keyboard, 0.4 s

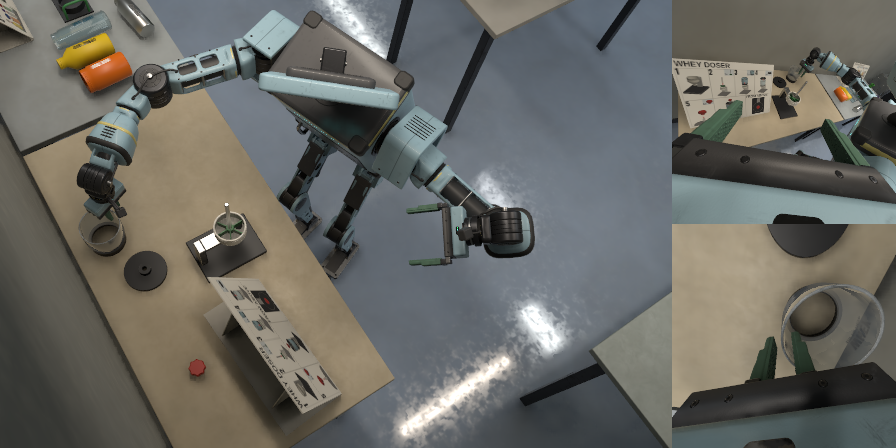R -492 1734 794, 0 100 0, -54 0 -84, 22. L 304 1329 577, -89 45 6, -5 -22 97, 110. Base. Camera 1836, 8 91 41, 100 -9 0

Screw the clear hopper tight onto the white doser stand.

R> d1 f1 x22
